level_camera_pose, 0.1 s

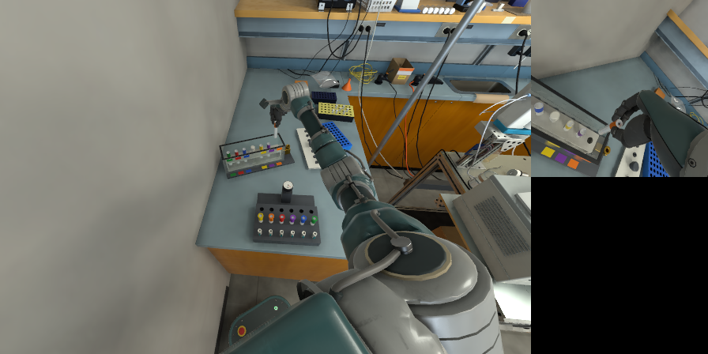R 46 538 685, -2 100 3, -30 -4 95, 6, tips 15 35 124, 24 56 125, 6 56 125, -10 43 56, -22 42 51. Base. Head -29 54. Camera 742, 0 81 59, 100 0 0
R511634421498600503470496595006t500500500i500500500m500500500r500500500l500500500 B500500500 E500500

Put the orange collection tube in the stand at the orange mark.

R513639418499600504470496595000t498514495i499494498m500493497l501499500
